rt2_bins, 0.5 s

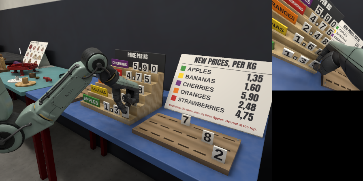R 556 -56 66, 11 1 -99, 98 14 11, 0, tips 20 43 148, 23 64 150, 8 53 82, -13 49 72. Base. Camera 189 -633 369, 56 77 -31, 81 -58 2

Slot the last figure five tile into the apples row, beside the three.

0 128 128 116 128 128 128 255 129 129 128 128 128 128 128 128 128 128 128 128 128 128 128
